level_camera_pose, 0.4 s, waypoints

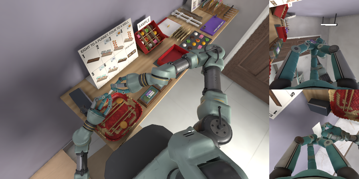R -71 625 397, -85 52 5, 3 16 -99, 3, tips 0 2 144, -12 6 140, -8 -10 145. L -104 659 369, 48 -40 78, -65 -76 2, 0, tips 0 8 145, 6 -3 144, -6 -3 145. Base. Camera 873, 4 85 53, 100 -5 0
R482656349415552505503516401003t500500500i500500500m500500500 L474665342548460578435424502000t500500500i500500500m500500500 B500500500

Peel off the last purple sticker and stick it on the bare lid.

R482656349415552505503516401000t500497501i512494505m509510499 Lt500495497i494504496m508504496
